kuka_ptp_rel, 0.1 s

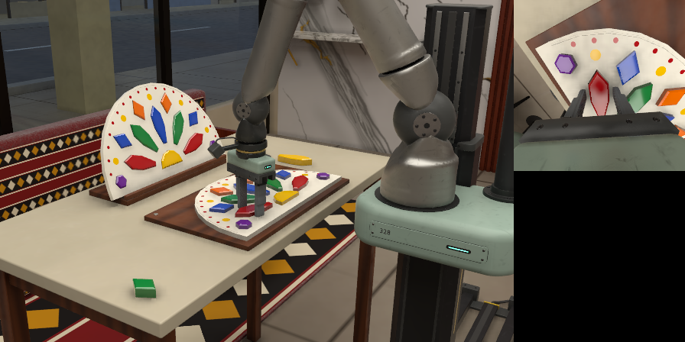R joints 67 25 -7 136 9 19 -64, 141 -332 35, 0 0 -100, -30 -95 0, 49. Torso joints 489. Base. Camera 1150 330 527, -80 -51 -32, -54 84 1

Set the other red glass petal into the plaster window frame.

GRIP(50.4)
